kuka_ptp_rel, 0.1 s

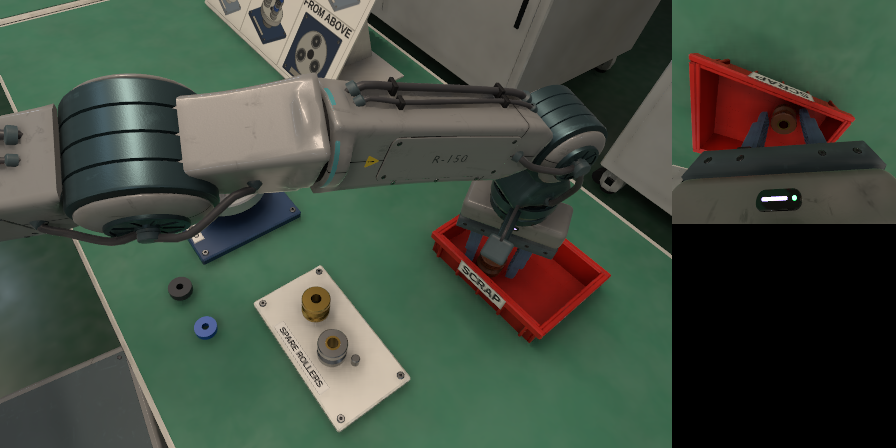R joints 25 73 27 32 -25 73 -46, 765 -224 22, 9 0 -100, -57 82 -5, 44. Torso joints 479. Base. Camera 398 -411 528, 33 51 -79, 87 -48 5

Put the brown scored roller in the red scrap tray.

PTP_REL {A1 -0.01, A2 -0.13, A3 0.01, A4 -0.04, A5 0.03, A6 0.16, A7 -0.01}
